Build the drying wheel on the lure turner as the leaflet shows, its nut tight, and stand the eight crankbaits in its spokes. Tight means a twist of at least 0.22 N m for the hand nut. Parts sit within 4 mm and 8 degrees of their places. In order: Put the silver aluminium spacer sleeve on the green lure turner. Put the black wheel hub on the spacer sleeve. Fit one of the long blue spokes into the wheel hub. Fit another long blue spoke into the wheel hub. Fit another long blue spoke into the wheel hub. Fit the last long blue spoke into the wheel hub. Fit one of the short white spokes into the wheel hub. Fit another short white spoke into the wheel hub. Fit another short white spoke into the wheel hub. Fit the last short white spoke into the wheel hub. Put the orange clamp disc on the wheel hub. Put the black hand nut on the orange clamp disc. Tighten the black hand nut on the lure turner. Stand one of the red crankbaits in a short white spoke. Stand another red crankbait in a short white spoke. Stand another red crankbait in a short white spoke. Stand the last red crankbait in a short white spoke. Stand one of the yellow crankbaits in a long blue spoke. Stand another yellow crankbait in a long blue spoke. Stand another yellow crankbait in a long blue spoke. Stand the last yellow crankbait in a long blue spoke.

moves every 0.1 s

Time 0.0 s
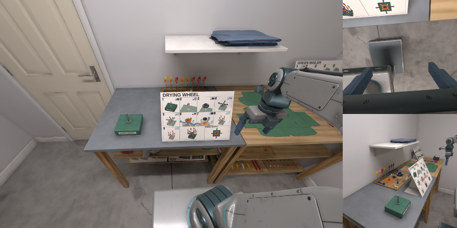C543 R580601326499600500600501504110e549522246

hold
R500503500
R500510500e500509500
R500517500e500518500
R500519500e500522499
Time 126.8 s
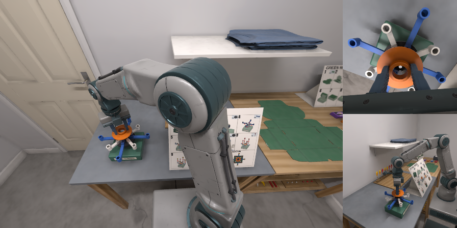C543 R440615340499600500586501552041e507527290

R500501501
R501504501499500499500
R501508500
R501509500500500499500
R501508500
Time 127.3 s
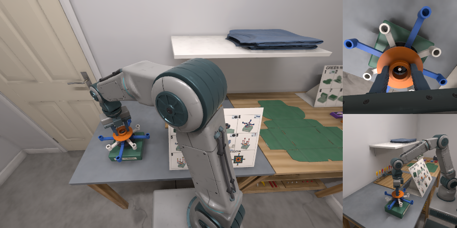C543 R441617341500600499586500552041e506528291

R500506500
R500505500
R500504500
R500505500
R500506500
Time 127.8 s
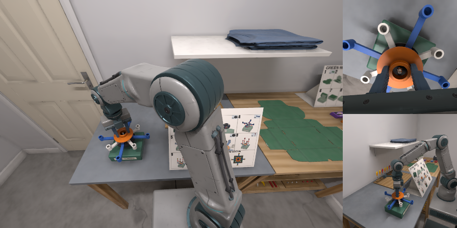C543 R441621341501600500586500552041e505528292

R501505500
R501504500
R500504500
R500503500
hold
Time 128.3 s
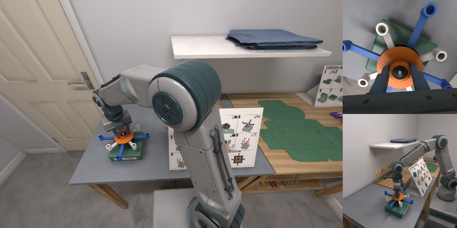C543 R441623341501600500586500552041e504528293

hold
hold
hold
R500500500500500500515
R500500500500500500509
hold
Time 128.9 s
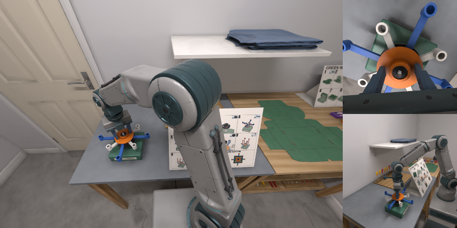C543 R441623341501600500586500552052e504528293

hold
R500496500
R500489500
R501481501
R502475502500501500500
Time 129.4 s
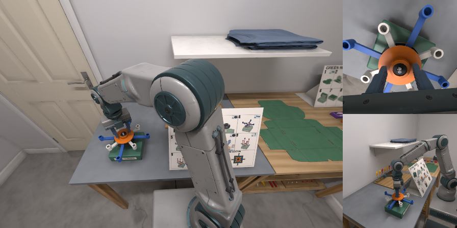C543 R441620341501600500586500552050e506528292

R507475505500504501500
R513481511500507502500
R523492519499511502500
R531503527499516503500
R538512533499520504500
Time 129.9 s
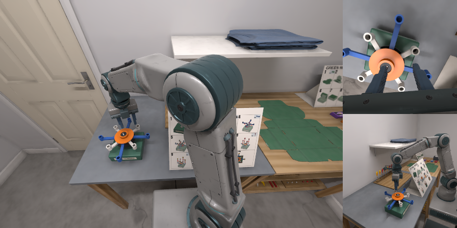C543 R448611347498600499592502540050e511526290

R541519535498522504500
R543524537497523503508
R543526538497524503500e501505516
R543526537498524503500
R542526536498523502500
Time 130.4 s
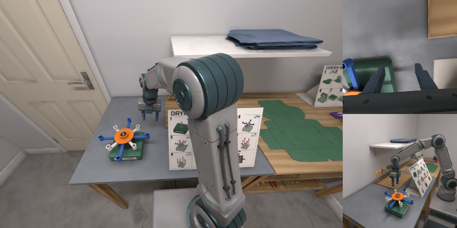C543 R473624368490599498599510494058e514528298

R543526536497523502500
R544526537496524502500
R544525537496524501500
R544525537497524501500
R544523536497525500500
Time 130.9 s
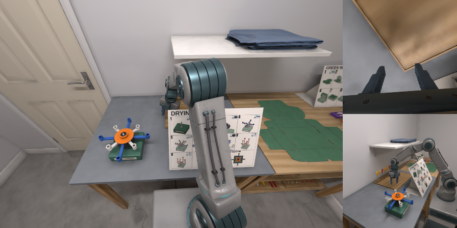C543 R496638388485599496586511451058e516536315

R546520537496526500500
R547517538496527499500
R548514538496527498500
R548509537497528497500
R549503537498529496500
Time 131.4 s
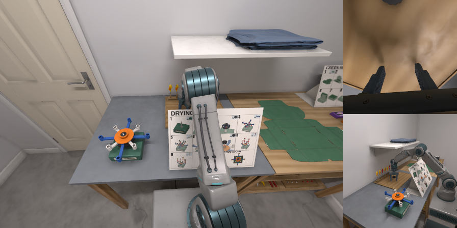C543 R522646408486599496551504414058e521549332

R546495534498528494500
R542488530499526493500
R535484524501522493500
R528484518502517494500
R519489511502512495500
